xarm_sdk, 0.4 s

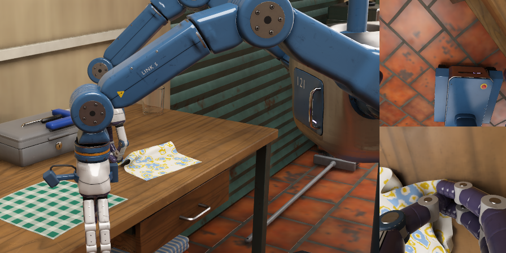R 562 -327 15, -12 23 -97, 55 -80 -25, 0, tips 0 0 143, 12 2 145, -12 2 144. L 660 225 70, 0 0 -100, 0 -100 0, 126, tips 0 75 145, 12 -74 147, -12 -74 147. Camera 717 1200 567, -21 -93 -29, -98 22 1
right.set_servo_cartesian([562.3, -326.8, 14.7, -165.3, -1.7, 34.2])
right.set_gripper_position(0)
right.move_thumb(0.0, -0.4, 143.1)
right.move_index(11.5, 1.6, 145.0)
right.move_middle(-11.5, 2.4, 144.1)
left.set_servo_cartesian([659.9, 225.0, 70.0, -180.0, 0.0, 0.0])
left.set_gripper_position(850)
left.move_thumb(0.0, 75.2, 145.4)
left.move_index(11.5, -74.1, 146.5)
left.move_middle(-11.5, -74.1, 146.5)

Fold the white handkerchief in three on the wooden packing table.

right.set_servo_cartesian([576.7, -343.7, 14.5, -165.3, -0.8, 31.5])
right.move_thumb(0.0, 20.2, 129.6)
right.move_index(11.5, -15.4, 135.4)
right.move_middle(-11.5, -12.5, 136.3)
left.set_servo_cartesian([660.2, 225.2, 70.1, -180.0, -0.1, 0.0])
